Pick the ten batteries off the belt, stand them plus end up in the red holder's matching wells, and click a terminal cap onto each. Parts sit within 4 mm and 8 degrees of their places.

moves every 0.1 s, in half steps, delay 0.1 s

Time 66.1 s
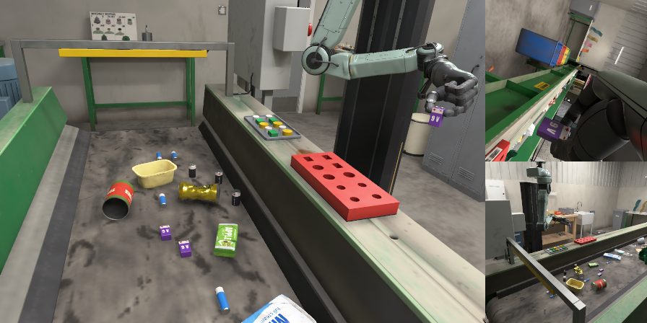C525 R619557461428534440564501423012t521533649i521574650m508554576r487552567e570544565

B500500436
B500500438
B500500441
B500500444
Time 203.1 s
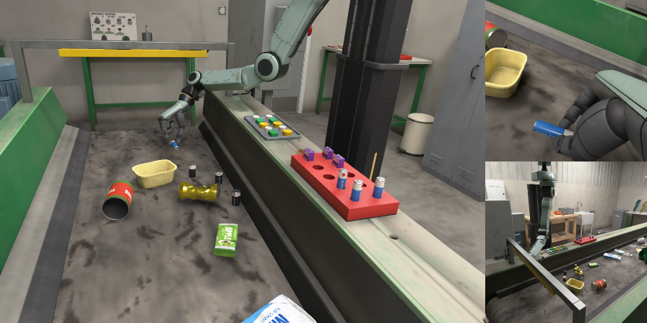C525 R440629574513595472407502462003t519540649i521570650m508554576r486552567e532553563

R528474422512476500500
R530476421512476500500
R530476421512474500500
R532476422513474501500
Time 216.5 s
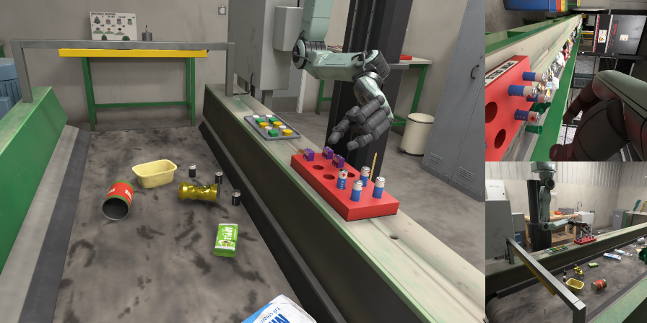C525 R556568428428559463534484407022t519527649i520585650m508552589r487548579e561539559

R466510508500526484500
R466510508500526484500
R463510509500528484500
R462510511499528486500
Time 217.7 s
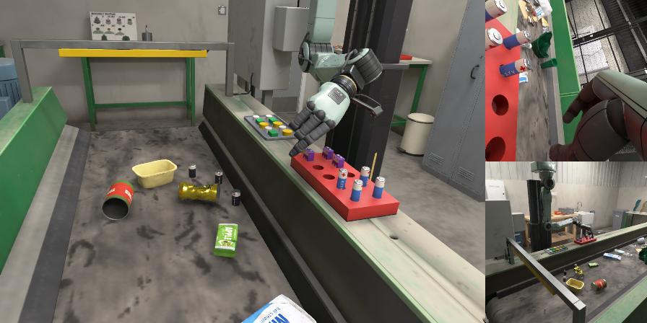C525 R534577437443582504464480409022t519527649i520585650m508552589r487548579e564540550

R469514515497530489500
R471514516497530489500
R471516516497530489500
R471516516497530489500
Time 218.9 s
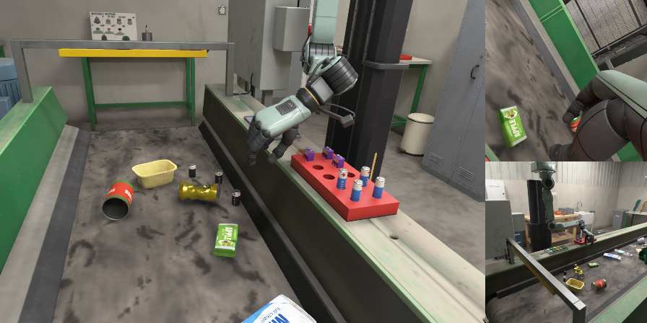C525 R516590449477594525411490456022t519527649i520585650m508552589r487548579e564540537

R479520521497532494500
R481520522498532492500
R481520522499530493500
R482520524498530495500
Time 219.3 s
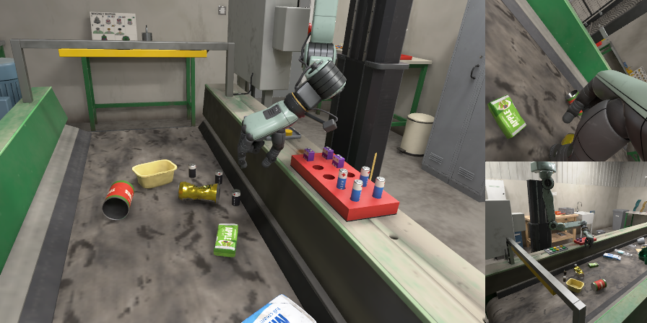C525 R512595454489595527402494479022t519527649i520585650m508552589r487548579e563540533

R482520524498530495500
R484522525498532495500
R485522526500532496500
R488522525500530496500
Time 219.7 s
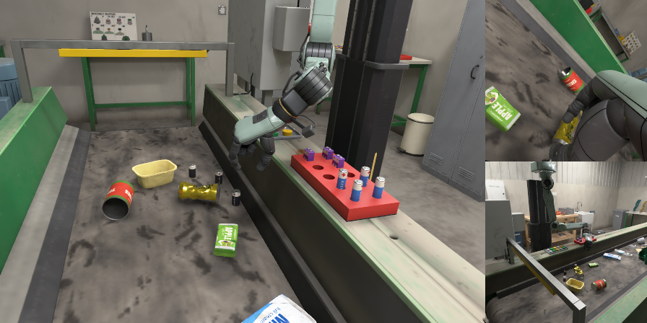C525 R509600460500596528400499504022t519527649i520585650m508552589r487548579e561539530

R488522525500530496500
R486524529499532497500
R489524528499532497500
R489522528500530496500
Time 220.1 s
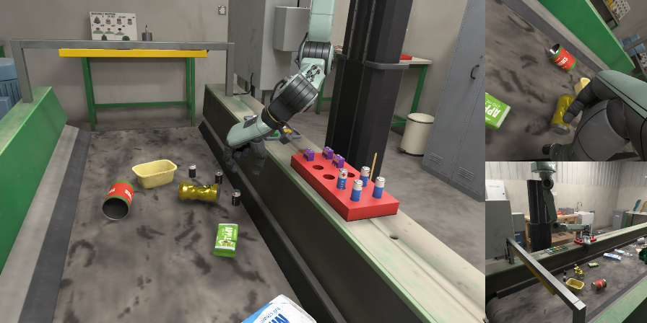C525 R507606467511596525405502531022t519527649i520585650m508552589r487548579e559539527

R489522528500530496500
R491522529502532497500
R492522530501532498500
R493522528501532498500
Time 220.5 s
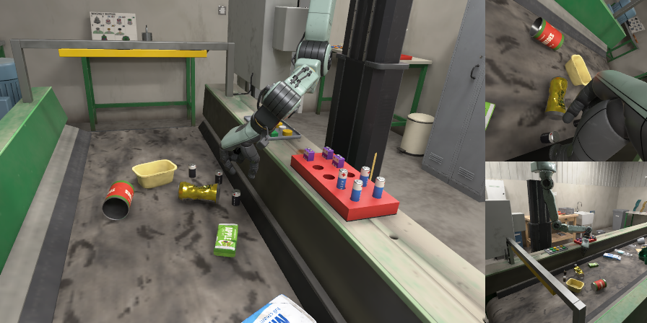C525 R505610472518596523414504551022t519527649i520585650m508552589r487548579e556538525

R494524527504532497500
R493522528504530497500
R493520528503530499500
R495518529503532499500
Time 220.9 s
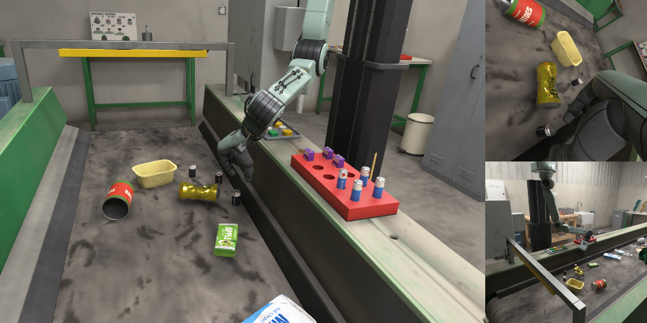C525 R504616479525595518431504573022t519527649i520585650m508552589r487548579e553537522

R497518530503532499500
R497520530503532499500
R495520529503530499500
R495520529503530499500
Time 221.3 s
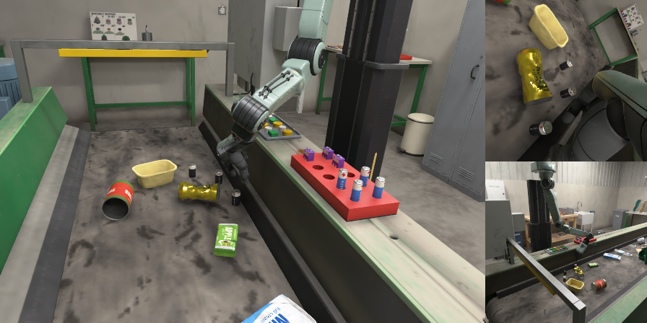C525 R503621486530595513451503587022t519527649i520585650m508552589r487548579e550536521

R496518528503528499500
R498510515503516499500
R498502503
hold
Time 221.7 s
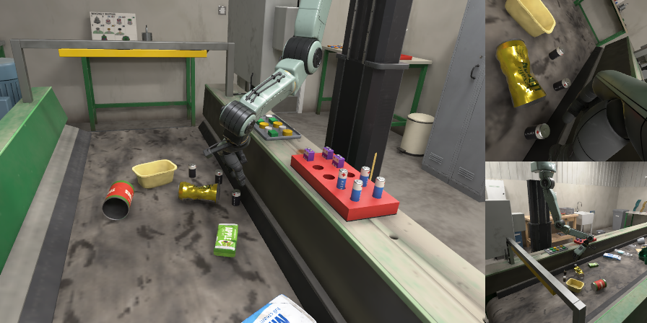C525 R503623488532594511461502592022t519527649i520585650m508552589r487548579e547536520

hold
R500512509502508501500
R498526515502518501500
R499530513503516499500
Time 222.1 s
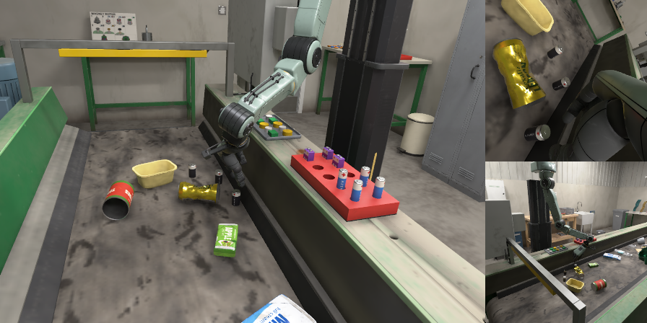C525 R503626490532594510469501595022t519527649i520585650m508552589r487548579e545535519

R500528509501508498500
R498520503500504500500
R499512502
hold
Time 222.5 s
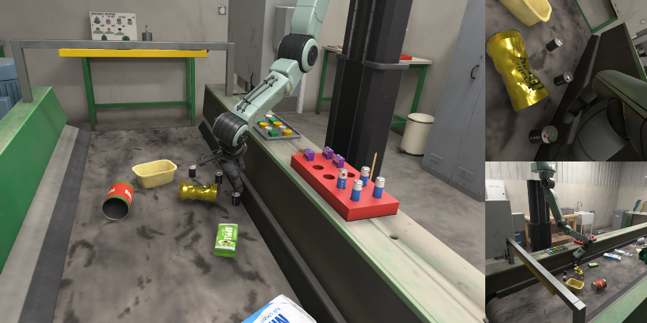C525 R502630491533594509471501596022t519527649i520585650m508552589r487548579e543534517

hold
R500500500
hold
R500502500
R500508500
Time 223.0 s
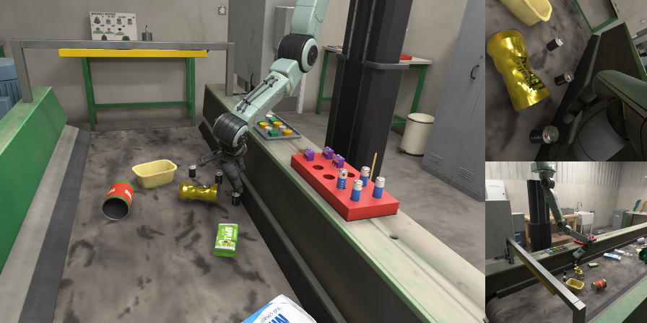C525 R502630491533594509471501596022t519527649i520585650m508552589r487548579e543534517

R498514499
R498518499
R500520500
R502518501
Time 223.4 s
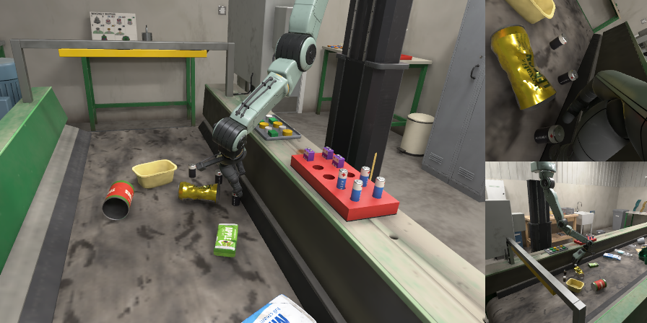C525 R502634491533594509471501596022t519527649i520585650m508552589r487548579e541533514

R500514500
R500510500
R500510500
hold
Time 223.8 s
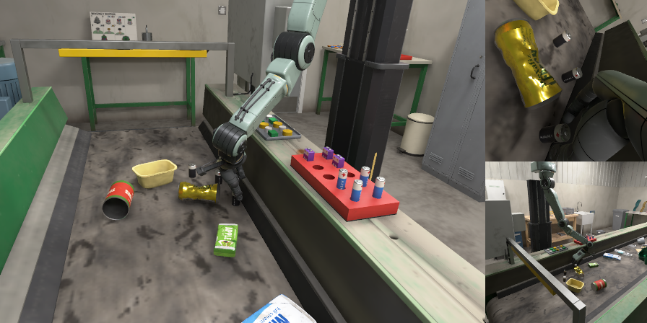C525 R502637491533594509471501596022t519527649i520585650m508552589r487548579e539532512

R498502499
hold
Rt500504500i500496500
R500500500t500506500i500495500
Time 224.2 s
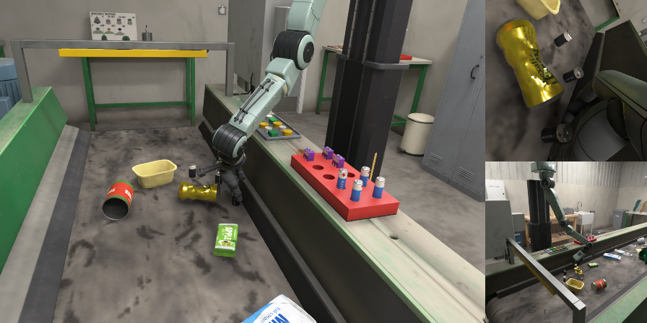C525 R502637491533594509471501596020t520529649i520583650m508552589r487548579e539531512

Ri500495500
Rt500504500i500495500
Rt500504500i501495500
Ri501494500
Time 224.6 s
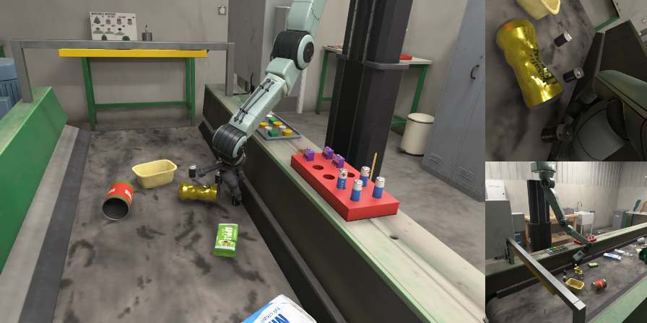C525 R502638491533594509471501596012t520534649i521578650m508552589r487548579e539531512

Rt500504500i500497500
Rt500503499i500495499
Rt501510497i502489496m500500497r500501497
Rt501516495i503482494m500500496r500500496
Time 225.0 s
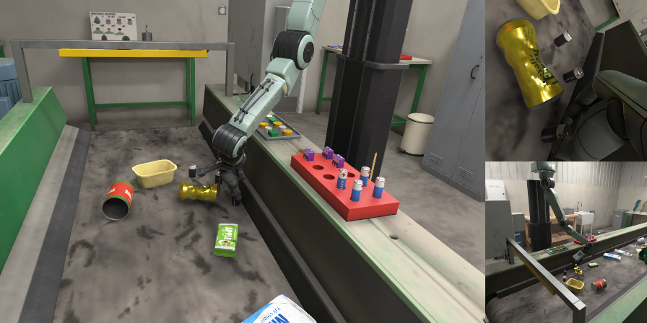C525 R502638491533594509471501596010t520535648i521576650m508552588r487548579e539531512

Rt502518494i503482494m500500496
Rt502519495m500500496r500500497
Rt502518495m500500496r500500497
R500500500m500500496r500500497
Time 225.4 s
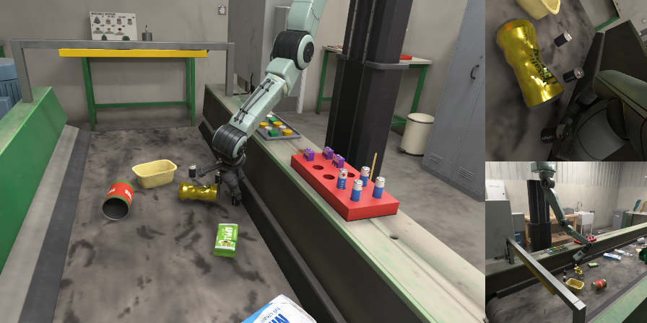C525 R502638491533594509471501596008t519536648i521575650m508552582r487548573e539531512

Rm500500496r500501497
Rm500500496r500501497
R500496500
R500494500t503518495m500501497r500501497
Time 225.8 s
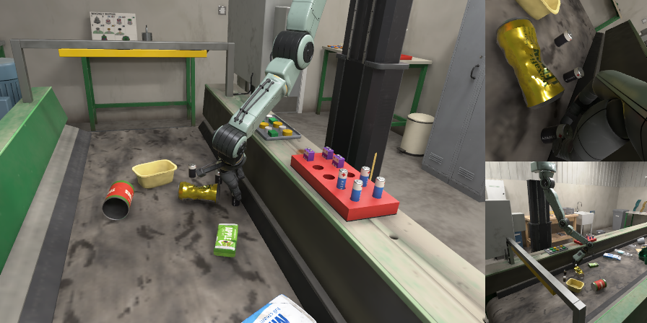C525 R502637491533594509471501596008t519536648i521575650m508552578r487549570e539531512

R500490500
R499486502
R501484503m500501499r500502499
R502482501
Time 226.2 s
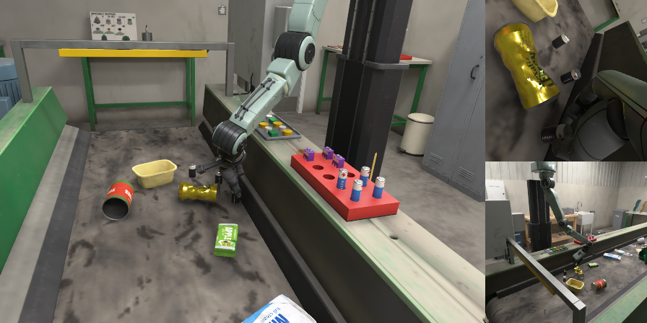C525 R502635491533594509471501596009t520536648i521575650m508554576r487551568e541533514

R500480500
R500486500
hold
hold
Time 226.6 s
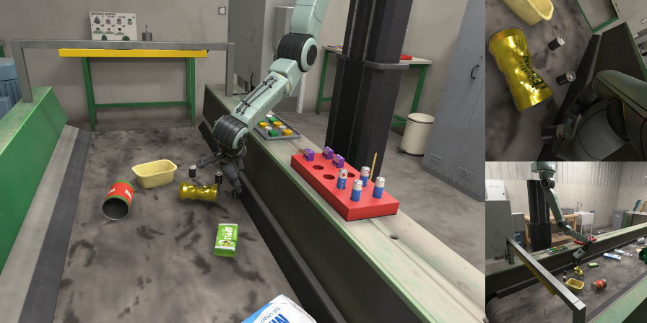C525 R502632491533594509471501596009t520536648i521575650m508554575r487552567e542534516

hold
R497494498
R496486495500498500500
R494476490499494502500
R493468484497490501500
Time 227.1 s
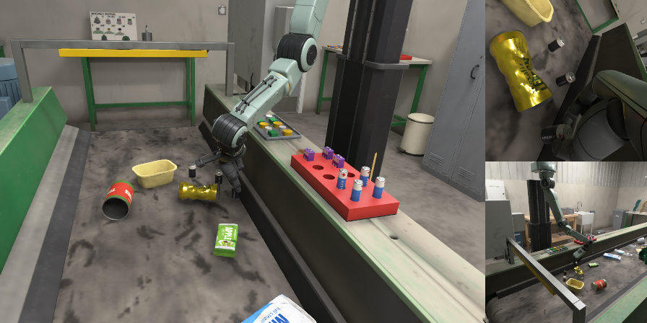C525 R501629490532594510469501595009t520536648i521575650m508554575r487552567e543534517

R492464477497486501500
R497466473497480501500
R502470467495474502500
R506474464493472501500
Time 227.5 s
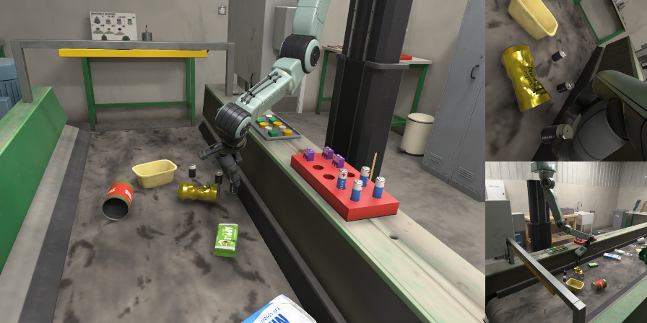C525 R500622485530595511458503590009t520536648i521575650m508554575r487552567e547535518

R511474465495470502500
R513474464495470502500
R516472463495470502500
R516470463496470500500
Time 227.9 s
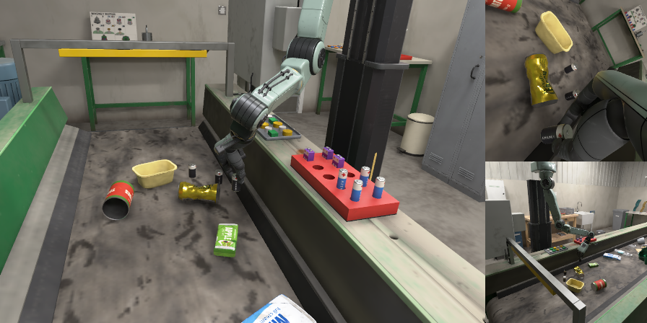C525 R503615476526596514435506576009t520536648i521575650m508554575r487552567e551537520

R520468465496470500500
R520466463496470500500
R520466463496470500500
R520464465497470501500
